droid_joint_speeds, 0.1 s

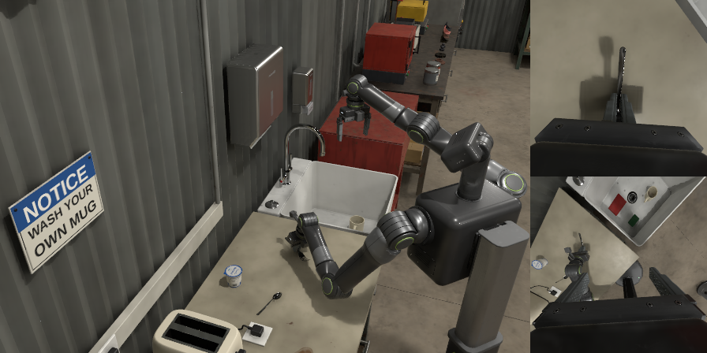R joints 122 -8 3 28 -115 33, 596 87 492, 0 0 -100, 0 -100 0, 110. L joints 19 21 95 -162 91 9, 574 335 16, 37 3 -93, 6 -100 -1, 6. Torso joints 799. Camera -888 1104 1386, 78 -34 -52, -40 -92 -1

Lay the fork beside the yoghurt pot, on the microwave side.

[0.12, 0.00, -0.23, 0.01, 0.11, -0.06, 0.00, 0.06, 0.15, 0.30, 0.16, 0.34, 0.12, 0.96, 0.001]
